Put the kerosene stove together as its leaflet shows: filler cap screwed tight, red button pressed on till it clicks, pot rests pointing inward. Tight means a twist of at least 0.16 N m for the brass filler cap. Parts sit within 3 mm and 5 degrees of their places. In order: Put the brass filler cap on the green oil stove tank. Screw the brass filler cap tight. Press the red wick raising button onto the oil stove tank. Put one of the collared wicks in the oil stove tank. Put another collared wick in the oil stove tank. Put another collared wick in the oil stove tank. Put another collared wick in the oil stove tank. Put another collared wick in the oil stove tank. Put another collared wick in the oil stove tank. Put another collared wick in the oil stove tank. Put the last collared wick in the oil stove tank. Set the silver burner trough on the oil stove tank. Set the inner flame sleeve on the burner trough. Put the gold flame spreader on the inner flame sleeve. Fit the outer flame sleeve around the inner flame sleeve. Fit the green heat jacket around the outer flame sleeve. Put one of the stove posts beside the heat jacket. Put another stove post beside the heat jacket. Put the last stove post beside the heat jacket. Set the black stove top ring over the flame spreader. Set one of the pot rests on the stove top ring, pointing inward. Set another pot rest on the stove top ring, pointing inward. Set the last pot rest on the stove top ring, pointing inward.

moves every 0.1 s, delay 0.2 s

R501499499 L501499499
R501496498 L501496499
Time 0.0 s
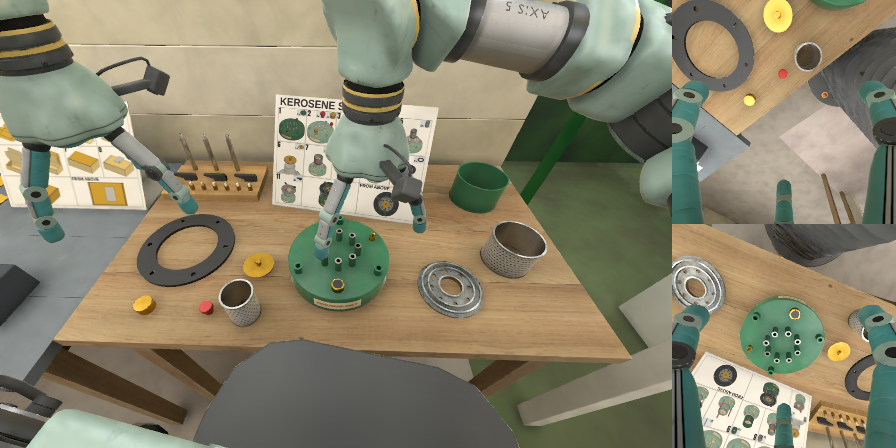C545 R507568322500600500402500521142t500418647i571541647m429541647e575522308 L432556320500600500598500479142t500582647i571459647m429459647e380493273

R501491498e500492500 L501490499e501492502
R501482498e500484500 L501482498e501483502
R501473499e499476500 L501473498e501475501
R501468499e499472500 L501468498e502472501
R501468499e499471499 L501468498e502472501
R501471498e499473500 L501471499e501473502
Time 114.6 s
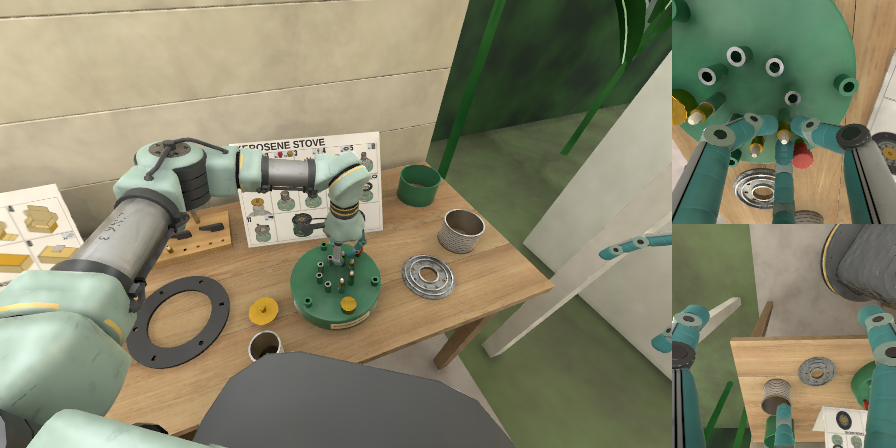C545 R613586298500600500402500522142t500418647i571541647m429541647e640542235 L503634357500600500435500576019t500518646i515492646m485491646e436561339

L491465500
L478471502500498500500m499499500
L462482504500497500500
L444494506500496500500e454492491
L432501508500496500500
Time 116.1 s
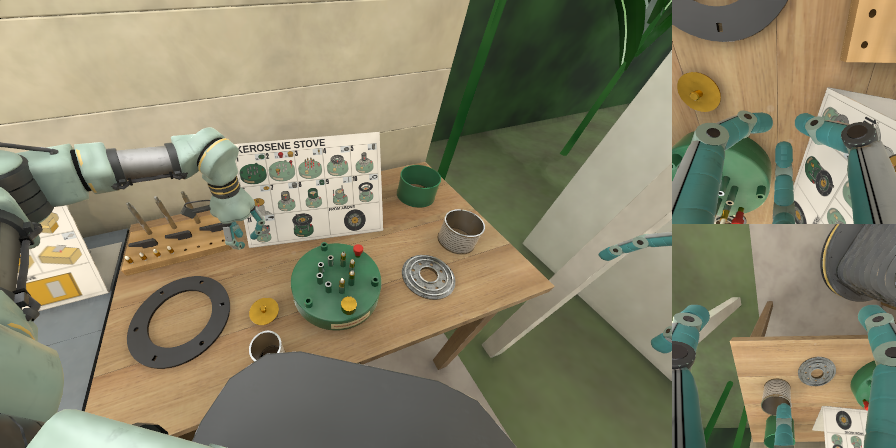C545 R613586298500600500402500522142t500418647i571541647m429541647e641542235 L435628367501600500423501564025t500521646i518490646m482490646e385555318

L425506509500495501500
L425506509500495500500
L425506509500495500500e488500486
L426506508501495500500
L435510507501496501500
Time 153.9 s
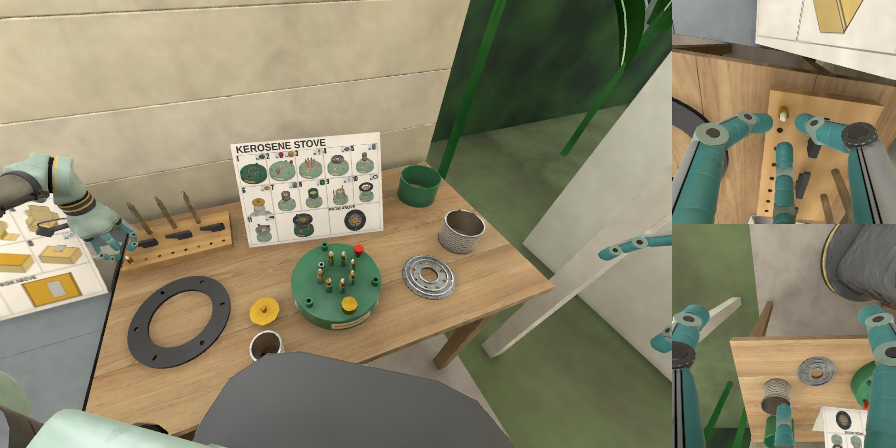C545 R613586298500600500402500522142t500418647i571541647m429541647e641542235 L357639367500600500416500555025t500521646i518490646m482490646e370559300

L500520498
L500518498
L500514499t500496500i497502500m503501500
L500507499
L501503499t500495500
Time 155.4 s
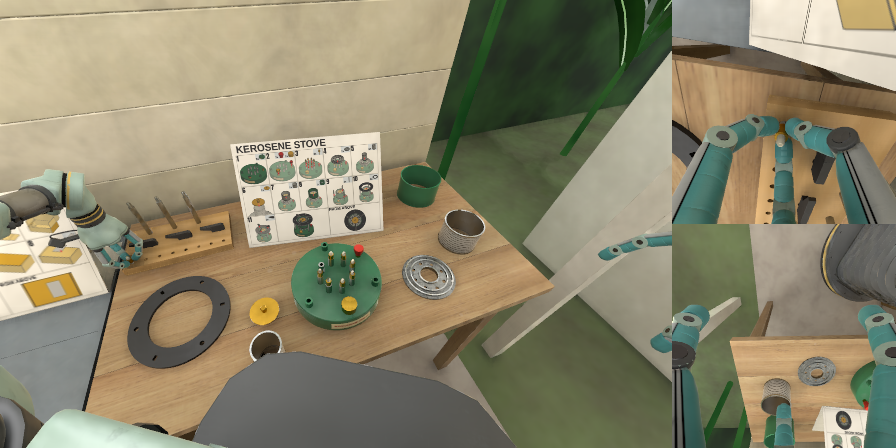C545 R613586298500600500402500522142t500418647i571541647m429541647e641542235 L357647366500600500416500555008t500510646i511494646m488493646e371562301

L527460497500506500500
L543464495500509500500i488506493
L555471494499511500500
L562478493499513500500
L564484493500513500500
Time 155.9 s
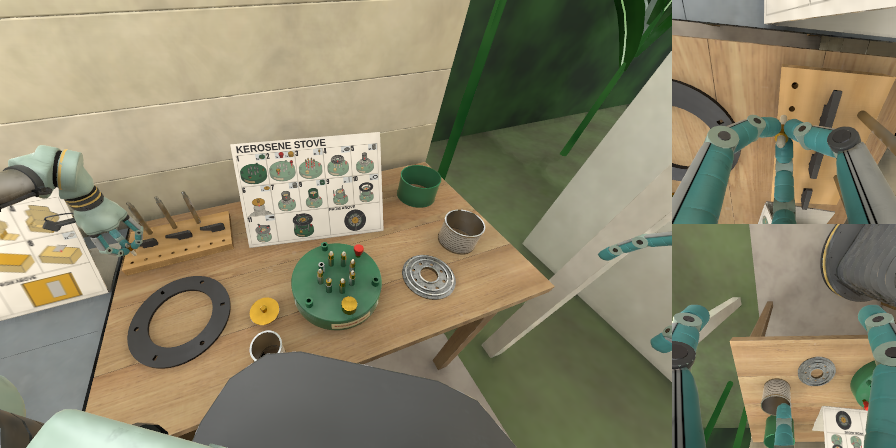C545 R613586298500600500402500522142t500418647i571541647m429541647e641542235 L370632365500600500422500562007t500509645i511494646m488494646e367556296

L566488493500514500500
L566491492500514500500
Re500500501 L566492492500514499500e512495518
L566493492500514499500
L566493493499514499500
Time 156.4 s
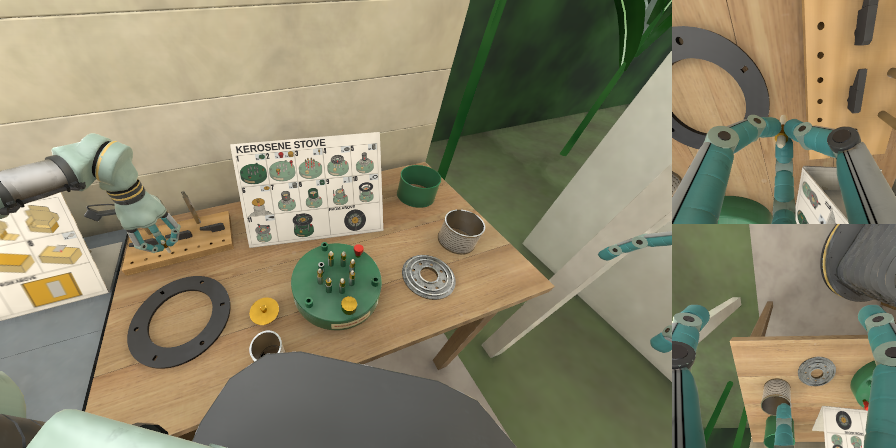C545 R613586298500600500402500522142t500418647i571541647m429541647e641542235 L397627362499600500436499577007t500509645i511494646m488494646e369554299

L566494493499514500500
L566494493500514500500
L566494492500514500500
L565494492500514499500
L565494492500514499500
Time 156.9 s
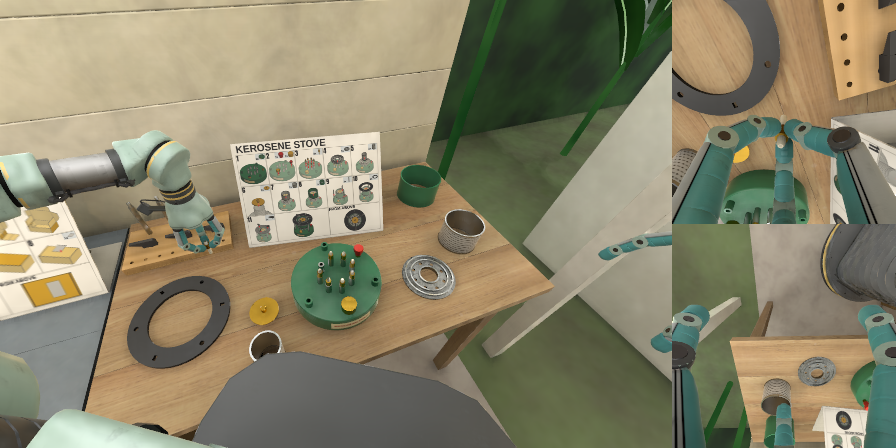C545 R613586298500600500402500522142t500418647i571541647m429541647e641542235 L426625359499600500454499589007t500509645i511494645m488494646e377552310

L565494493500514499500e536496533
L566494493500514500500e542496535
L566493493500514500500e545496534
L565494493500513500500e548496532
L565494493500514499500e550499530
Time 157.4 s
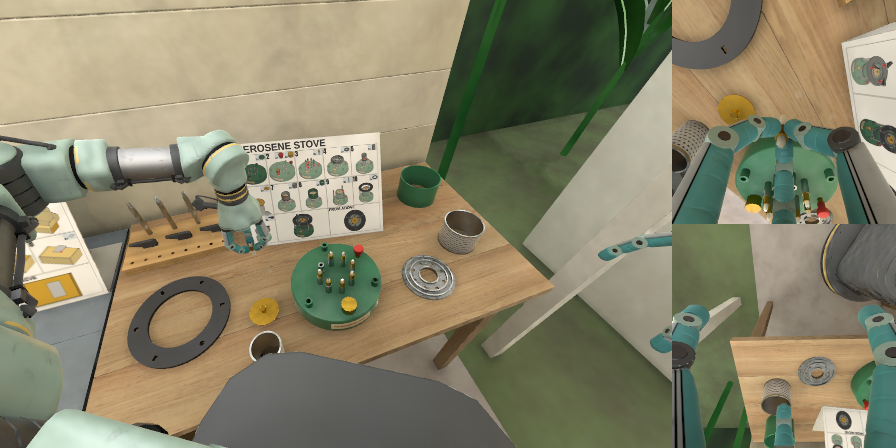C545 R613586298500600500402500522142t500418647i571541647m429541647e641542235 L454623356499600500473500596007t500509645i511494645m488493646e393551323

L565496493500514499500e554499528
L564498493500514499500
L557505493500512500500
L547510494500510500500
L531514496t500495498i492503496m510504495
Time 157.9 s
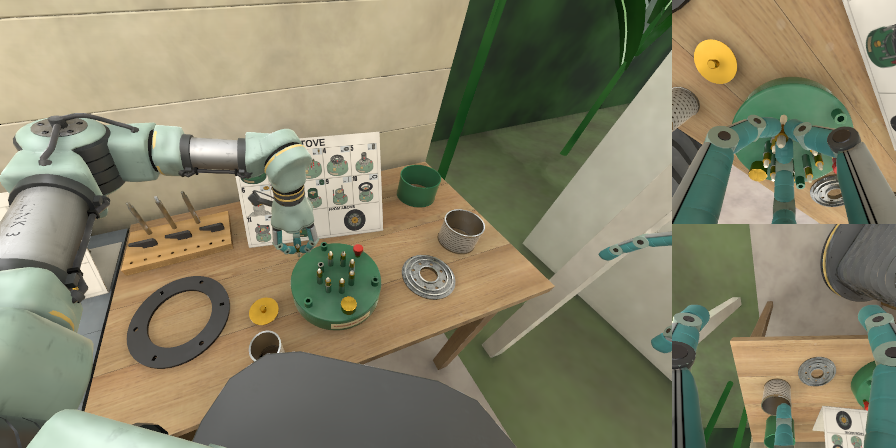C545 R613585298500600500402500522142t500418647i571541647m429541647e640542235 L481622353499600500493500600007t500509645i511494645m488493646e414550335

L516516497500504499500
L504512498
hold
hold
L499499499
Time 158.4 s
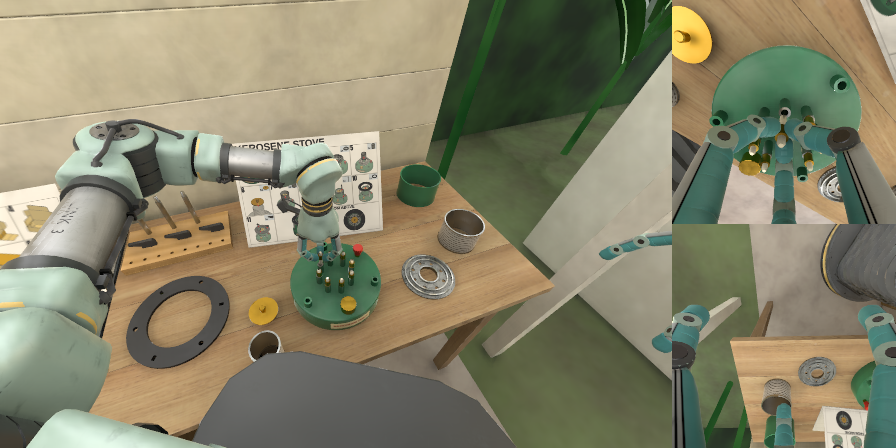C545 R613585298500600500402500522142t500418647i571541647m429541647e640541235 L489628352500600500499500600008t500509646i511494646m488493646e422554337

hold
hold
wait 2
L497499499
hold
hold
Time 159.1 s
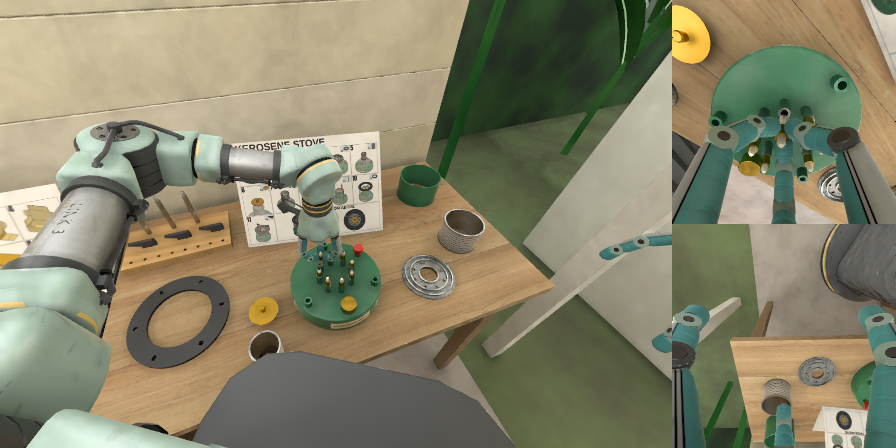C545 R613585298500600500402500522142t500418647i571541647m429541647e640542235 L490628352500600500499500600008t500509646i511494646m488493646e422554337

hold
L498499500
L498499501
L498499502
hold
hold
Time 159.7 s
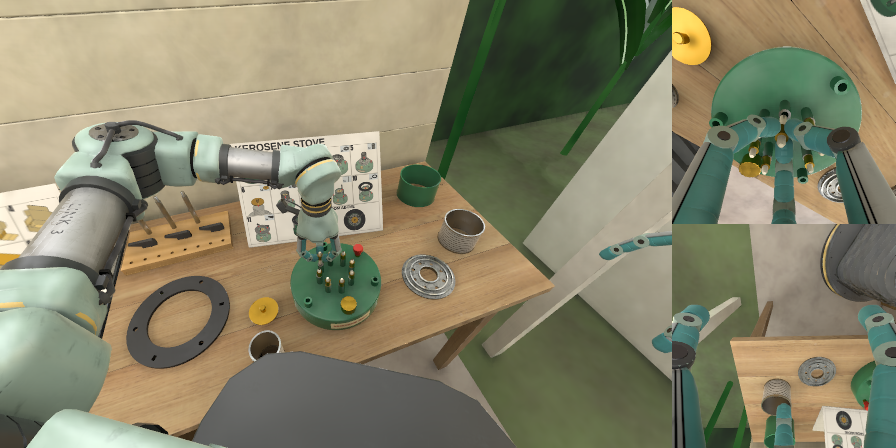C545 R613585298500600500402500522142t500418647i571541647m429541647e640542235 L489628352500600500499500600008t500509646i511494646m488493646e422554337

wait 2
L499501499
L499502499
L499504499
L498504500
L498504499
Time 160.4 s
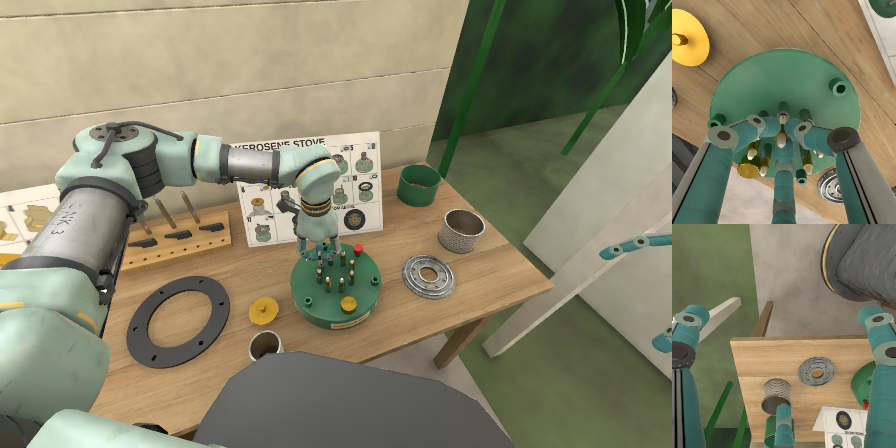C545 R613585298500600500402500522142t500418647i571541647m429541647e640542235 L489629353500600500499500600008t500509646i511494646m488493646e422554337

L499504499
L499505499
L499506500
L499506500
L499505499
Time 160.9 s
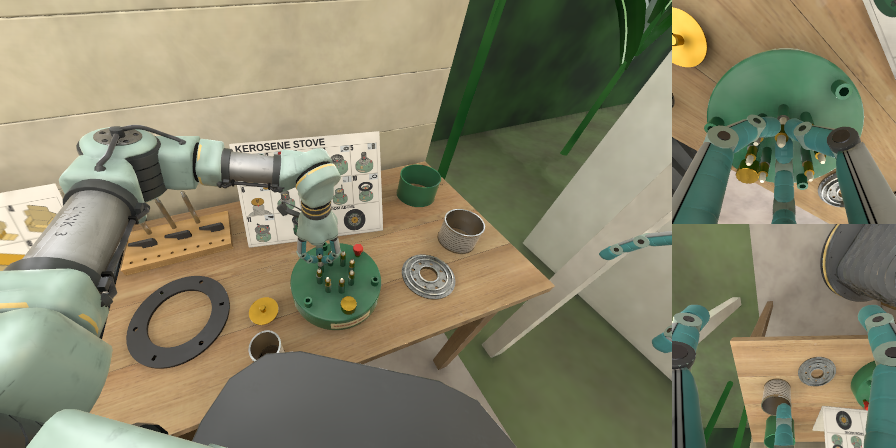C545 R613585298500600500402500522142t500418647i571541647m429541647e640542235 L489631353500600500499500600008t500509646i511494646m488493646e422556337

L499505499
L499505499
L499506499
L499505499
hold
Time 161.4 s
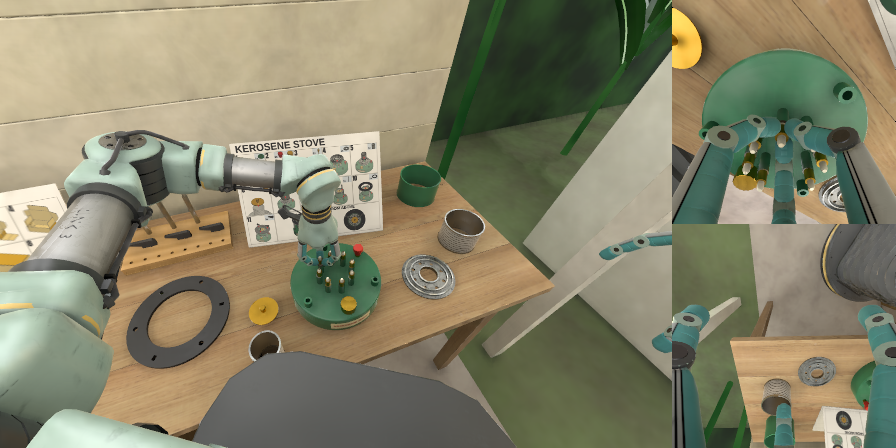C545 R613585298500600500402500522142t500418647i571541647m429541647e640542235 L489634353500600500499500600008t500509646i511494646m488493646e422558337

hold
L498500499
hold
hold
L499500499t499494497i491502496m510505494
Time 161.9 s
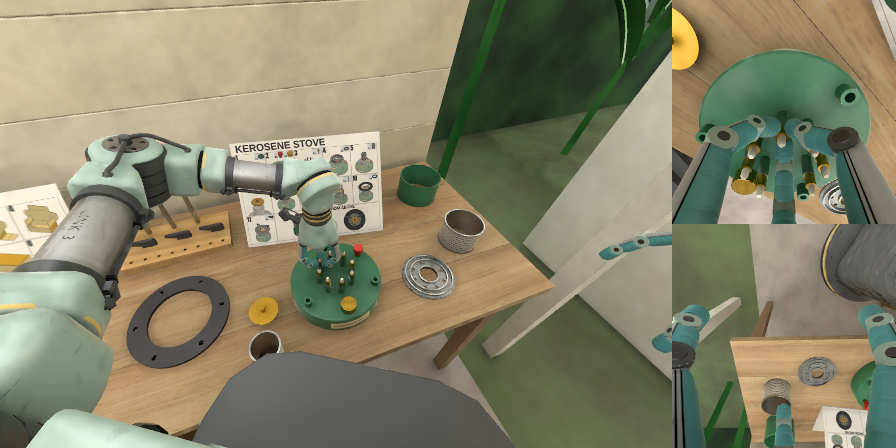C545 R613585298500600500402500522142t500418647i571541647m429541647e640542235 L489635353500600500499500600008t500509646i511494646m488493646e422559337

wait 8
R495502503500498500500t500508500i493496500m507496500 L499499499t500497499i496501498m505503498
R490507509500496500500t500512500i490494500m510494500 Lt500501500i499500500m501500500
R481515519500492500500t500511500i490494500m510495500 L499498499t500502500i501499500m499499500
R472522529500489500500t500509499i491495499m509495499 Lt500503500i502499500m498499500
R465529537500485500500t500506500i491495500m509495500 Lt500503500i503498500m497498500
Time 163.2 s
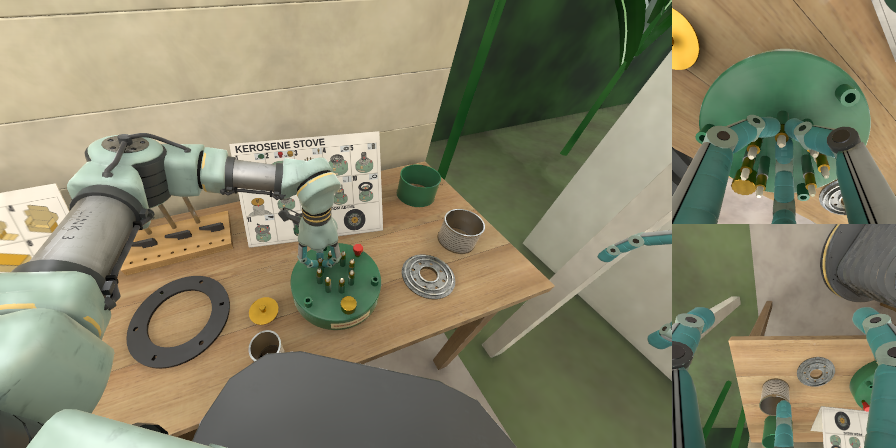C545 R611587300500600500402500519128t500428647i563536647m437536647e640542238 L489635353500600500499500600009t500510646i511493646m487493646e422558337

R460534541501484500500t500505500i490495500m509494500 L499496500t500504500i503498500m497498500
R458536543501482500500t500505500i490494500m510494500 L499490499t500505500
R458536544501482500500t500507500i490494500m510494500 L499482499t500505500m499500500
R458536544501482500500t500508500i490494500m510494500 L498472498i501499500
R458536544501482500500t500508500i490494500m510494500 L495463497m500500501
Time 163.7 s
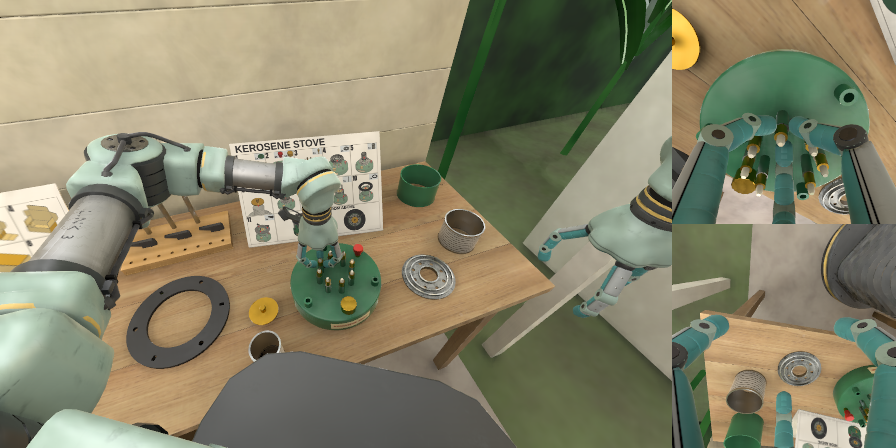C545 R597601316500600499400500497101t500438647i549528647m451528647e634545260 L489633353500600500499500600019t500516646i515491646m484491646e422557337

R458537544501482500500t500508500i490494500m510494500 L485454493i501500501
R458537544501482500500t500508500i496497500m505497500 L474448487
R459539543501483500500t500509500i495497500m505498500 L463448482
R459540541501483500500t500511500m503498500 L455451478
R462543539501484500500t500502500i496498499m504498499 L450456476
